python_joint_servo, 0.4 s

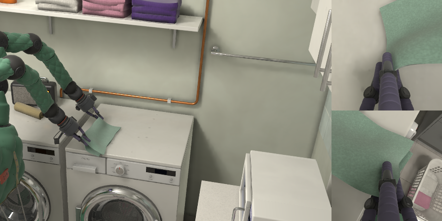R joints -65 60 41 67 -96 37 84, 376 367 902, 63 23 -74, 73 -48 48, 13. L joints 68 -4 78 57 82 26 -142, 359 639 902, 64 19 -75, 13 -98 -15, 9. Torso joints 320. Camera 999 -1273 1916, -13 89 -43, 98 17 6
right.servo_j([-1.137, 1.039, 0.717, 1.164, -1.668, 0.637, 1.471])
right.gripper.move(0.013)
left.servo_j([1.190, -0.064, 1.354, 0.994, 1.439, 0.446, -2.485])
left.gripper.move(0.009)
torso.move(0.320)

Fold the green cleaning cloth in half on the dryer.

right.servo_j([-1.225, 1.020, 0.861, 1.165, -1.802, 0.774, 1.697])
right.gripper.move(0.053)
left.servo_j([1.298, -0.119, 1.537, 0.939, 1.626, 0.624, -2.727])
left.gripper.move(0.007)
torso.move(0.318)
